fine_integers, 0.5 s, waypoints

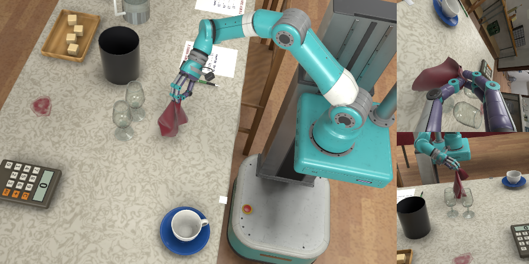R 80 -500 197, 78 -27 -57, 34 -58 74, 0, tips 0 -3 120, 10 6 122, -10 5 122. Camera 873 -388 1249, -55 -2 -84, -17 98 8
8001,-50014,19691,21617,9012,9143,0,0,-273,11973,967,604,12190,-967,518,12193

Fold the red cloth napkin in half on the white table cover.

7110,-53371,24280,21658,6418,9357,0,0,847,11340,967,-470,11661,-967,-616,11620
